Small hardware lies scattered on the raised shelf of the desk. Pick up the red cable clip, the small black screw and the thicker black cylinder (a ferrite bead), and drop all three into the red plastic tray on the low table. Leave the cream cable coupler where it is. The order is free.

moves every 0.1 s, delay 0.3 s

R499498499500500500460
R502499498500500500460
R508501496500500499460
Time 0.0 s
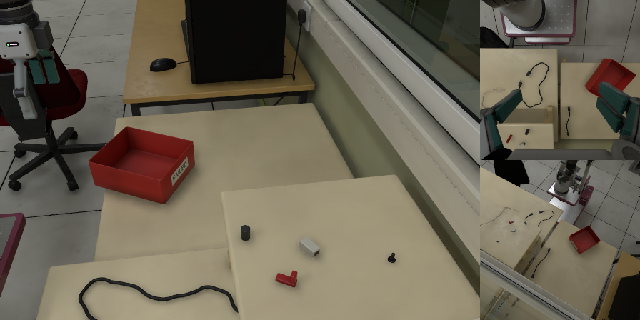C537 R409595424500600500484500599120e336531374

R518505493500500499460
R529509489500501499464
R537513486500501498500
R542514483501501497500
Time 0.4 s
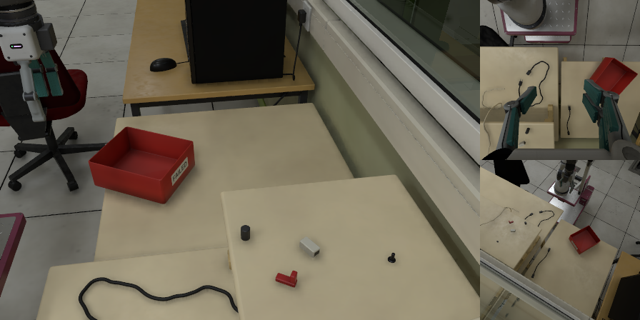C537 R411596423501600500484500599074e336531375

R545514482501501497500
R546515482500501497500
R545514482500501496500
R546514482
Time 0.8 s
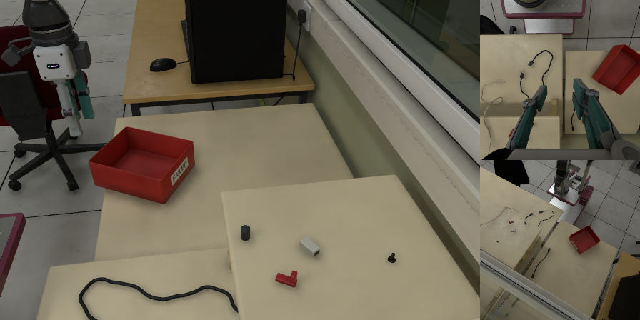C537 R429603417503600501486500599046e346530378

R547514482500501497500
R547515483500501496500
R546514483500501496500
R547515483500501496500
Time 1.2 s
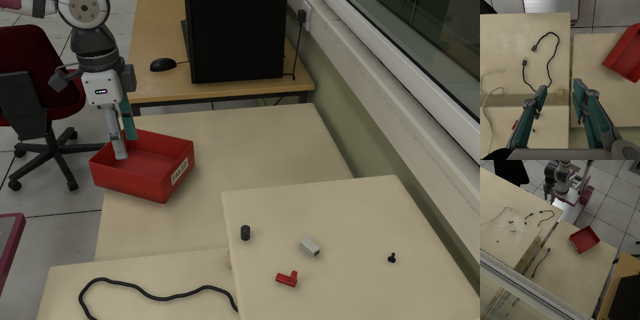C537 R449610410506600501487500599046e361530381

R546516483
R546516483501500497500
R545516483501501496500
R544517482500501496500
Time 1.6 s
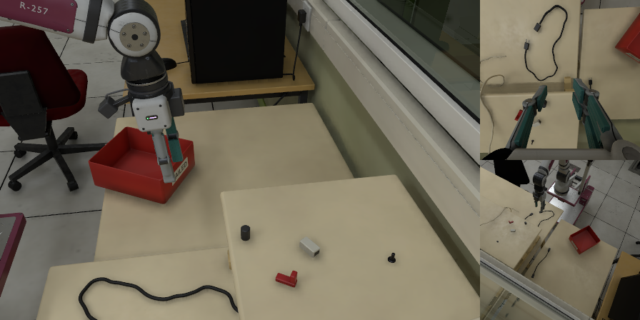C537 R470617403510599501489500599046e378533383

R539518485500501496500
R534519488
R526517491500500497500
R519515493
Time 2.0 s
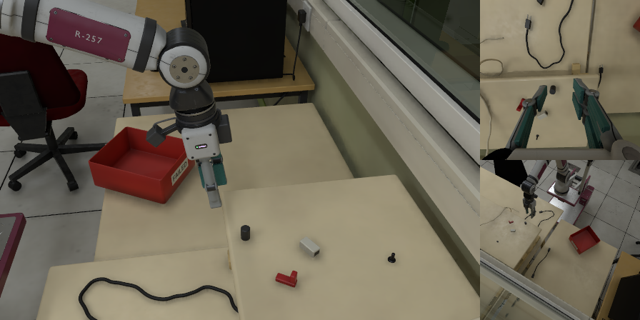C537 R490625395514599501490500599046e395539384

R512510495
R507506498
R503502499500501499500
hold
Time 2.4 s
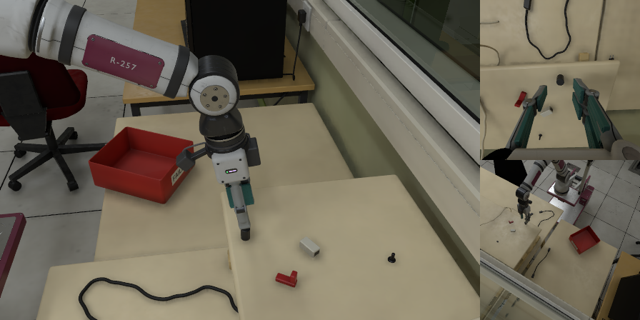C537 R500633392516599501490500599046e406545383

hold
hold
hold
hold
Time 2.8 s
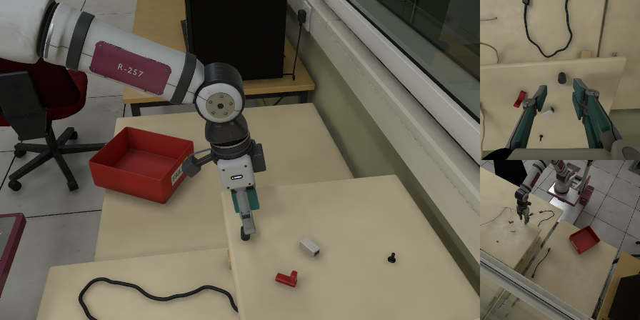C537 R502635391517599501491500600046e408546383

R498497500
R498496500
hold
hold
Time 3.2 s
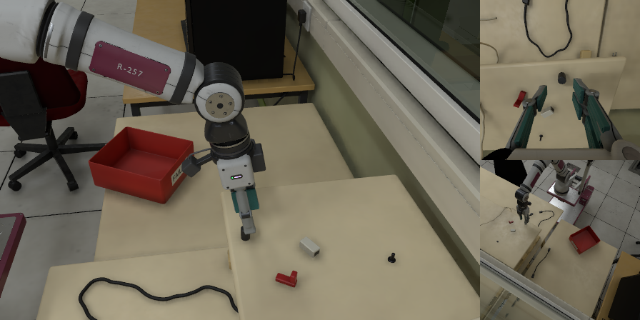C537 R502635391517599501491500600046e408546383

hold
R497504501
R495510502
R496514502
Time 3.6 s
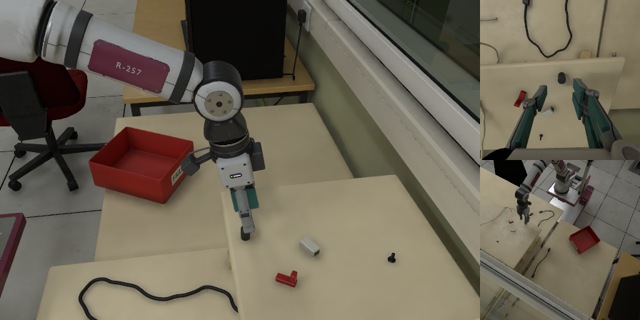C537 R502634392517599501491500600046e408546383

R498516501
R500515500
R499511499
R499506499
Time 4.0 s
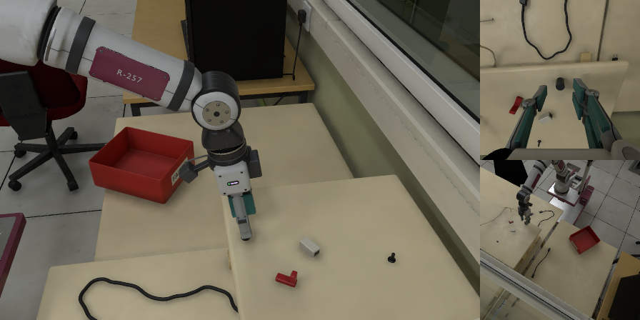C537 R501640392517599501491500600046e408546384

R500503500
R500500500
hold
R499498499500500499460
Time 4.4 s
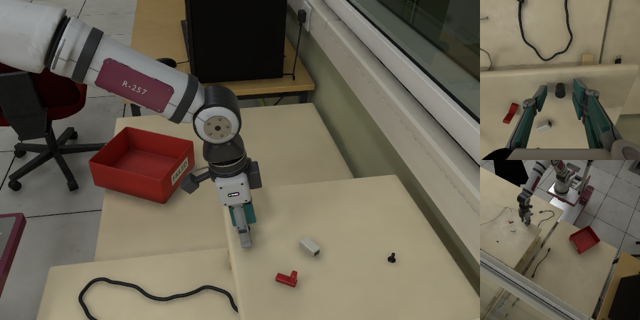C537 R501645392517599501491500600046e410547384

R499498500500500499460
R499498500500500500460
hold
R499498499
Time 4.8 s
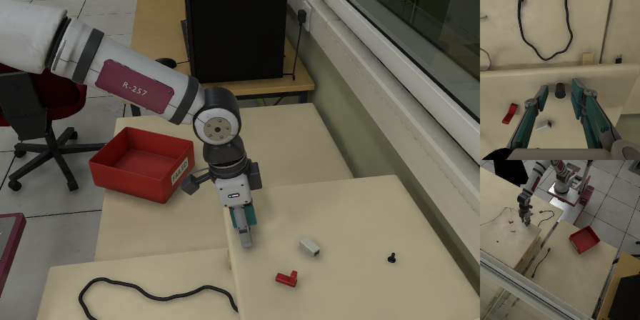C537 R501645392518598501491500600033e411548384

R499494499
R498489500
R498482500
R497477500
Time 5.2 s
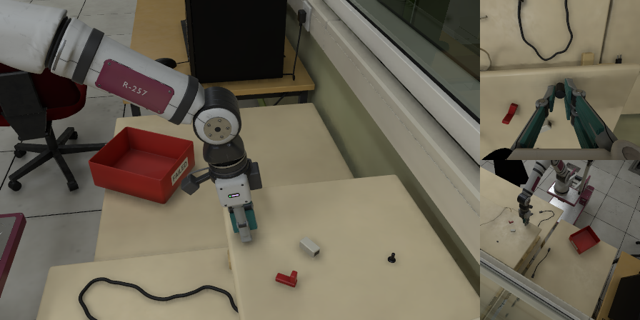C537 R501645392517598501491500600016e411548384

R497477500
R498481500
R499486499
R498490499
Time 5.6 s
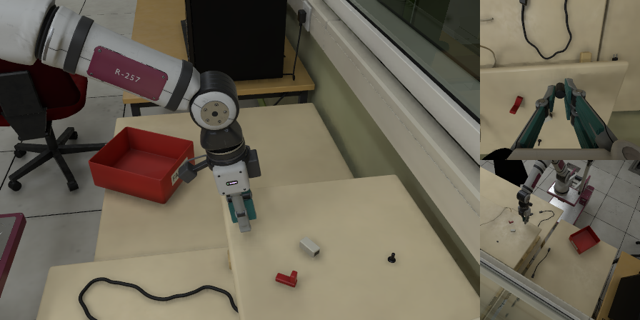C537 R500637392518598501491500600016e408546384

hold
R499497500
hold
hold
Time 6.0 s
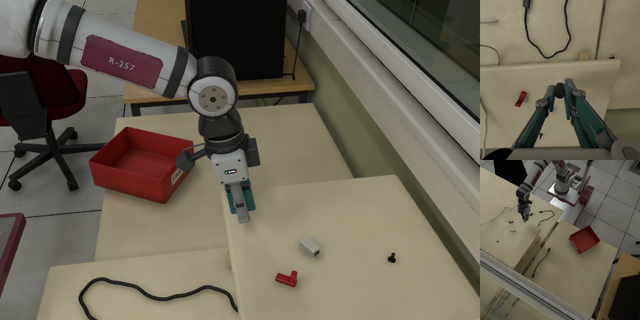C537 R500633392518598501491500600016e406544383

R495498506
R491498513
R485497525500500501500
R480496536
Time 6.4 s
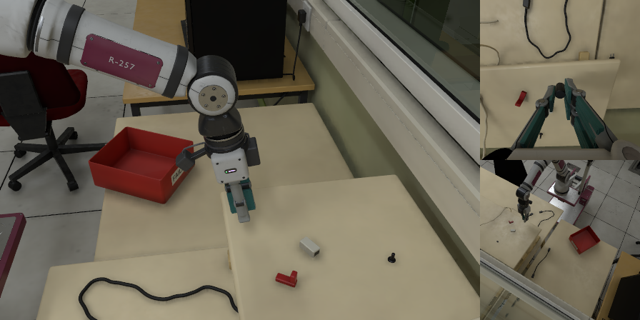C537 R500633392517598501491500600016e406544383

R476495543500500502500
R473495547
R472495548500500502500
R472495547500500503500
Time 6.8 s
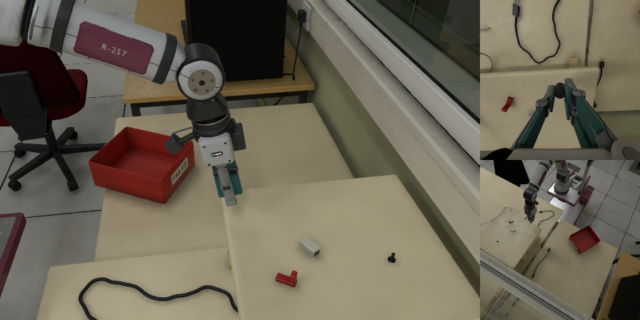C537 R493632405516599501491500600016e402542387

R472496548500500503500
R473497547500500502500
R473501547500499502500
R473505548500499502500
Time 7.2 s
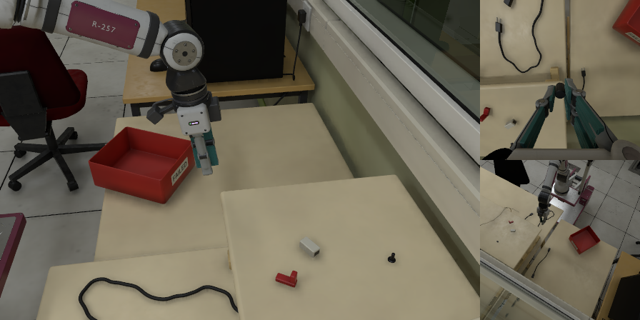C537 R480631426513599501491500600016e396540393

R474509548500500502500
R476511546501500502500
R475515545501500502500
R475519544500500502500
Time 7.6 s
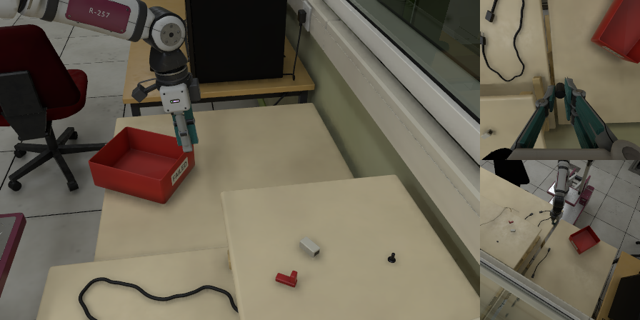C537 R468633447510599500490501600016e393540400

R475523543500500502500
R477526540501500502500
R478529538501500502500
R478532537500500502500
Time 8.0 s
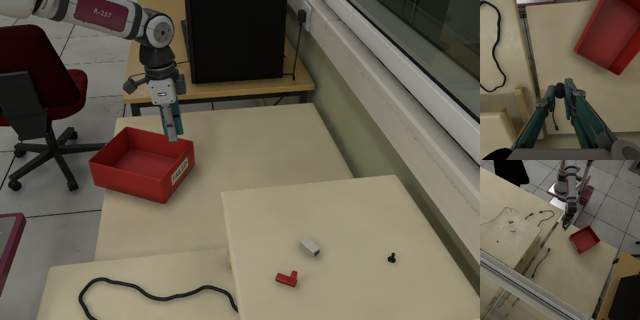C537 R458641467507600500490501600016e394544409

R479534536500500502500
R480536537
R480536536501500501500
R479536535501500502500
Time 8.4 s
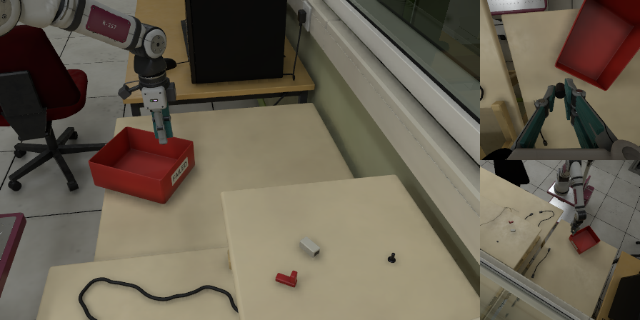C537 R448655483503600499491501600016e397550421

R482538530
R485542525501500501500
R490543516
R495539508
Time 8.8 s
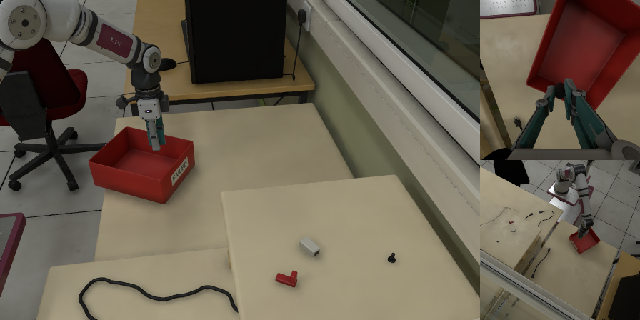C537 R439672499501600500491501600016e399561434

R497532503
R498524500
R499516499
R500509499500500500530
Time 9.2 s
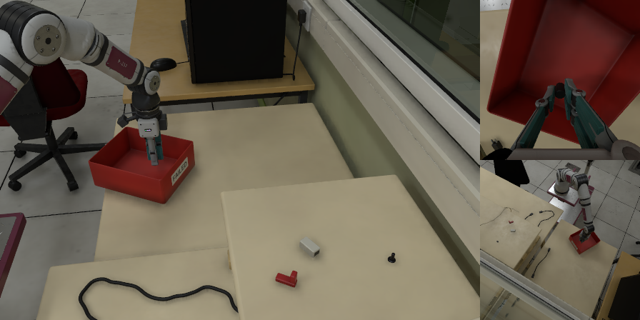C537 R435690505500600500491500600016e402573445

hold
hold
hold
hold
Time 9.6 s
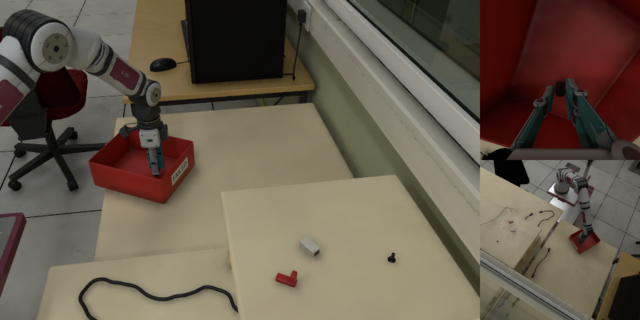C537 R435698506500600500491500600029e403578448

hold
hold
hold
R500498498
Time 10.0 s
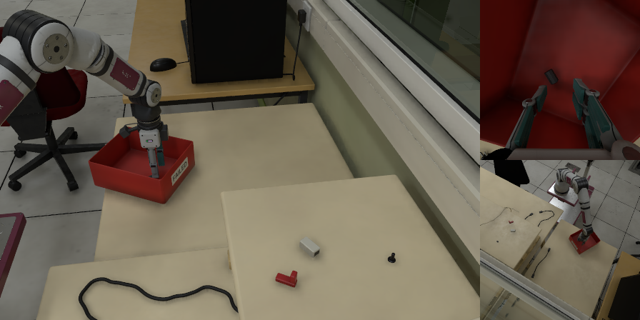C537 R435697506500600500491500600046e403578448

hold
hold
hold
R500491499
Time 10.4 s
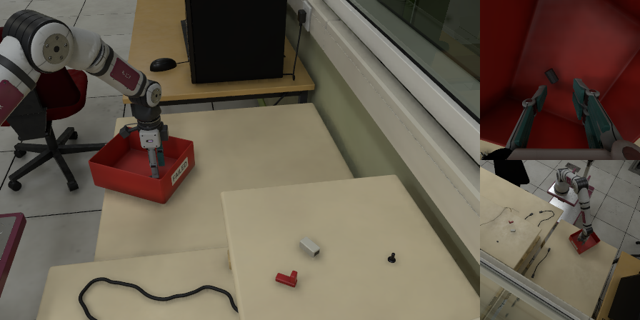C537 R435697505500600500491500600046e403578447

R500483498
R501470496
R502460493
R506451488
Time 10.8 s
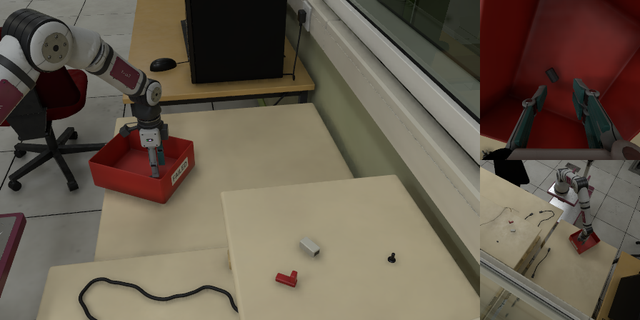C537 R436695505500600500491500600046e403577447

R510449483500501500500
R514454476500503500500
R516458470500504500500
R519459466500505500500
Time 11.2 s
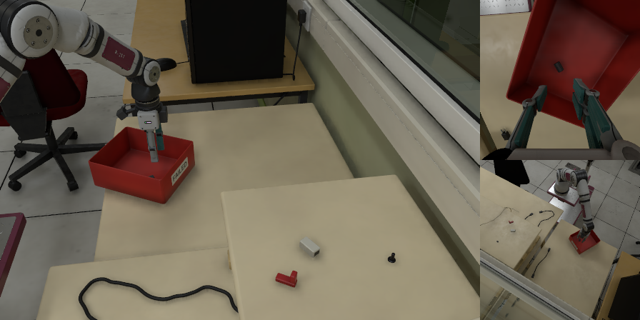C537 R438678501500600500491500600046e401567441

R519461465499505500500
R520462464499505500500
R520463463500504501500
R520466462500504501500
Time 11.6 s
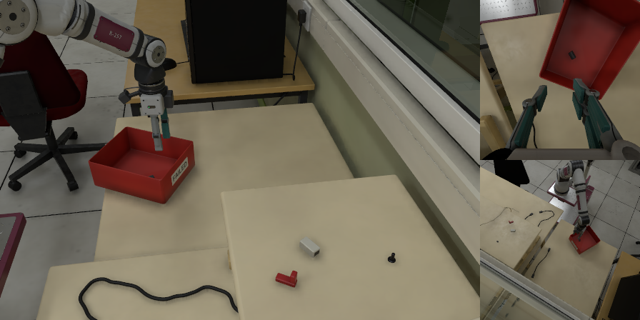C537 R446660489501600501497499600046e399556429

R522468461499505500500
R524470459499505500500
R524473458500505500500
R524477457500505500500
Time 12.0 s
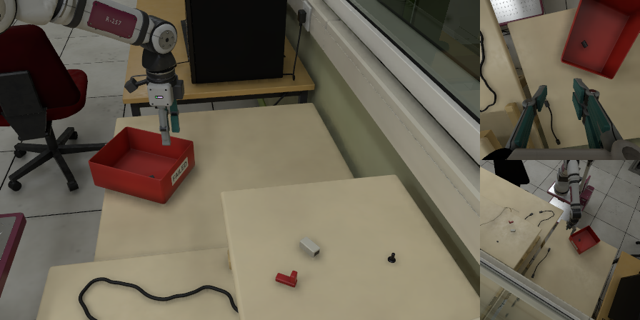C537 R455645473500600501504499600046e398549417

R524480455499505500500
R526483453499505500500
R526486455500505500500
R527490453500505500500
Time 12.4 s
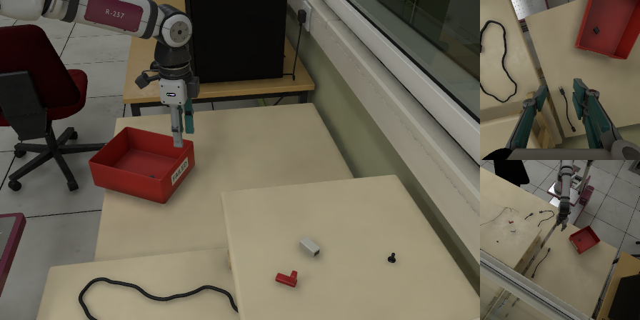C537 R467635454500600500512500599046e398545408

R526494454500505500500
R526497453500505500500
R526498453500505499500
R526499453499504499500
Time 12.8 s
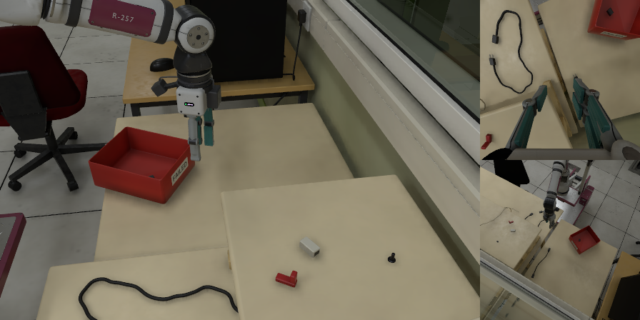C537 R479630434500600500519500598046e401544401

R527499452499504500500
R526500452500505500500
R525500453500505499500
R526499453500505499500
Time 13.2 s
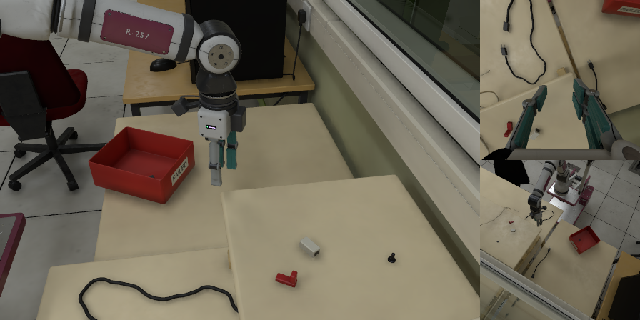C537 R491630414500600500526500597046e407546395

R526498453500505500500
R526499454500504500500
R526501455499504500500
R523503458499504499500
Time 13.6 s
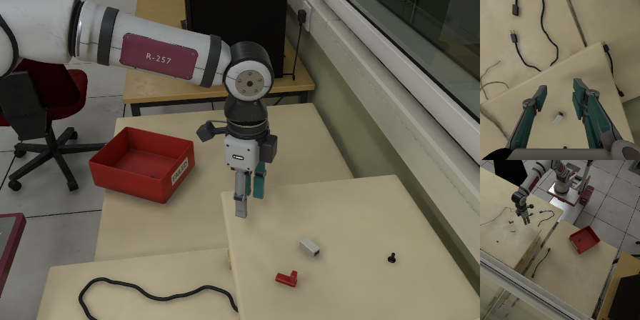C537 R503630394500600500533500594046e416552388

R520504464500504499500
R515504472500503499500
R511505478500502500500
R507503485500502500500
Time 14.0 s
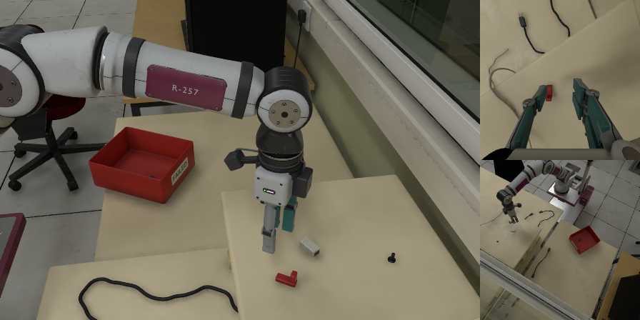C537 R515632375500600500539500592046e426561381

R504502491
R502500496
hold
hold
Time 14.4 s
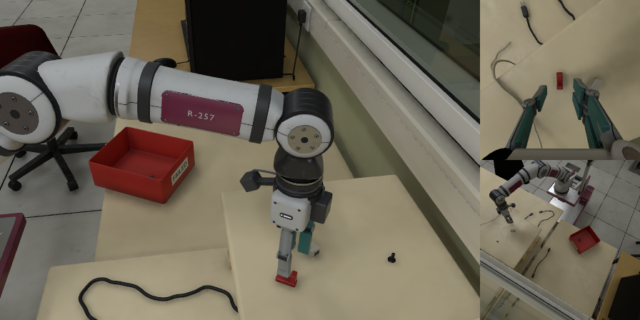C537 R520634366500600500542500591046e432568376

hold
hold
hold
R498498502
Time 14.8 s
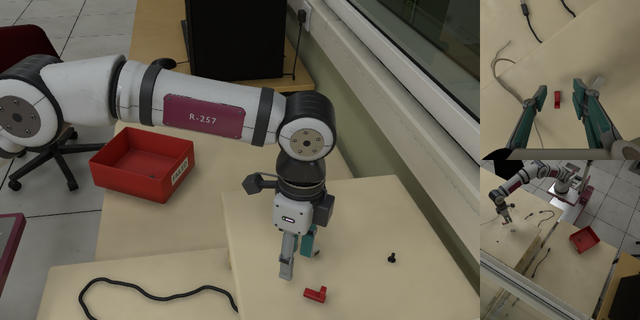C537 R520634366500600500542500591046e433569375

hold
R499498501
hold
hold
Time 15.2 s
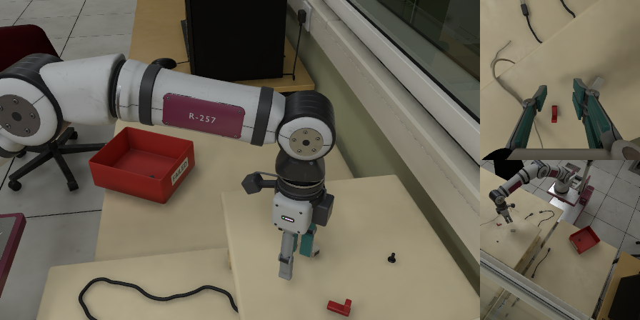C537 R520634366500600500542500591046e432568375

R503498497499500498500
R509497492498500496500
R517497486497500494500
R525497481496500491500
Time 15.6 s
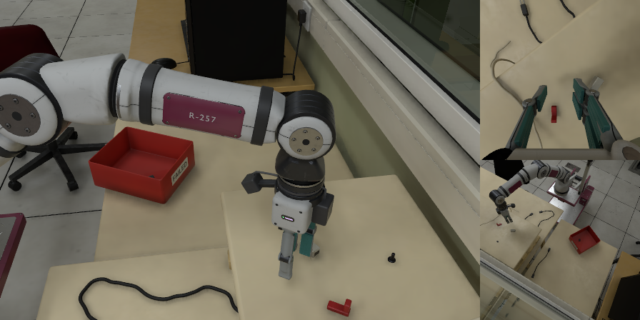C537 R520634366500600500542500591046e432568375

R527497480495500490500
R527496481495500490500
R523497483496500491500
R518497487497500493500
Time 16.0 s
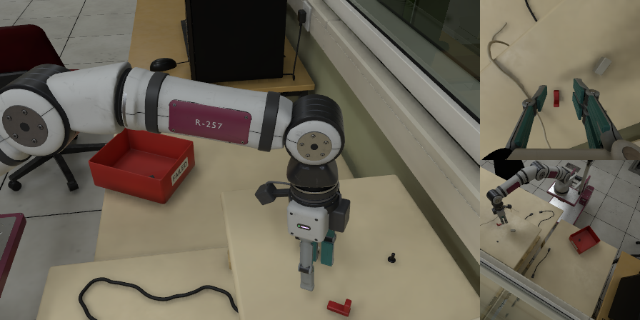C537 R529634360511599495542500591046e435572374

R512496491497500495500
R506498495498500497500
R503498497
hold
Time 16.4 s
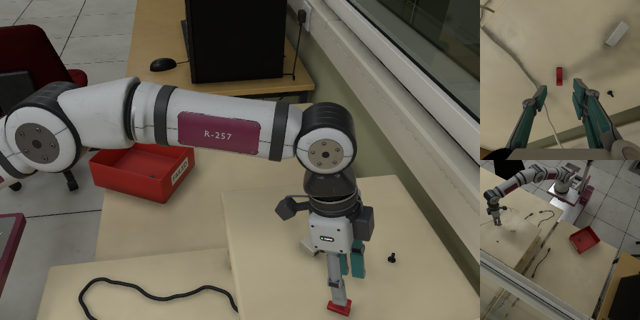C537 R539633354522597490542500591046e438577372

R499498500
hold
R499499501
R500504500
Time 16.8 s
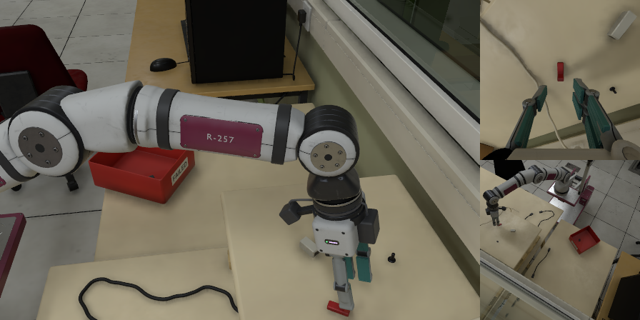C537 R540633352523597489542500591046e439578372

R501510500
R501516499
R502517499
R501515500
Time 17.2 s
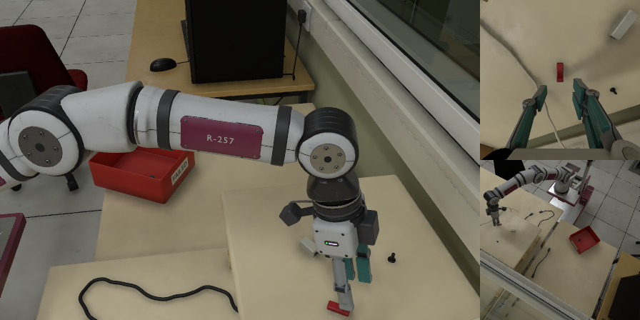C537 R540635352523597489542500591046e439578372

R500512500
R500507500
R500504499
hold
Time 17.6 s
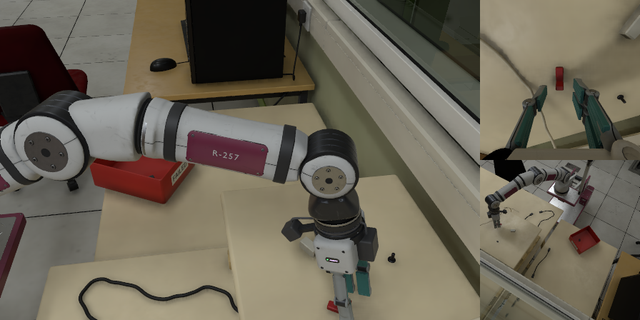C537 R541643352523597489542500591046e440580372

hold
hold
R499498500500500500460
R499498500500500500460
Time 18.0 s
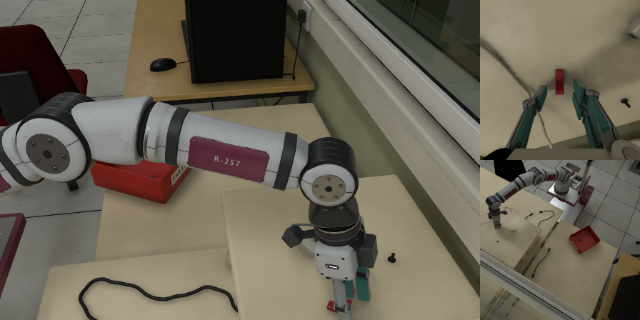C537 R542645352523597489542500591046e440581372

R499498500500500500460
R499498500500500500474
hold
hold
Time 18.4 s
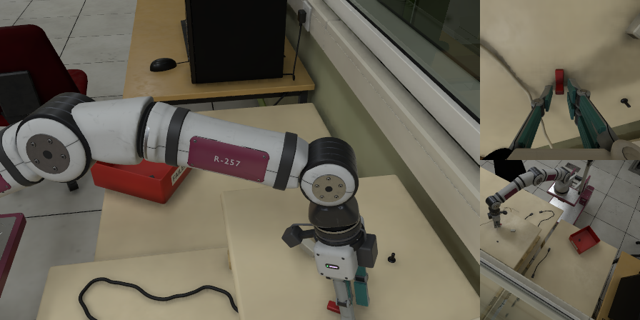C537 R542645352523597489542500591015e440581372

R499495500
R498492501
R497486501
R497479501
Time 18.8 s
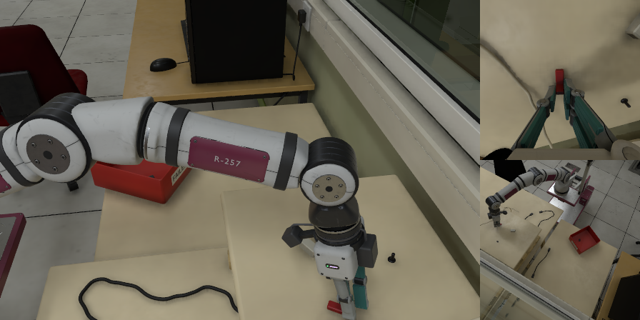C537 R542645352523597489542500591013e440581372

R497476501
R497478501
R497483501
R498488501
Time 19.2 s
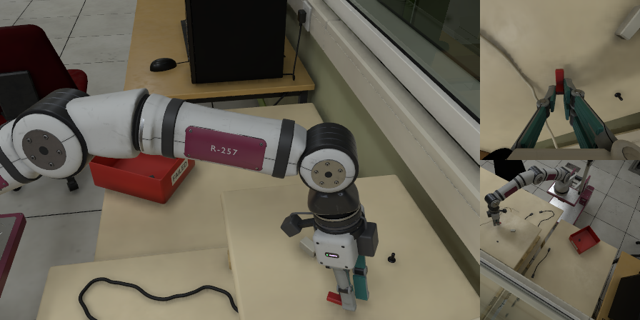C537 R541638353523597489542500591013e439579372

R499493500
R499496500
hold
hold
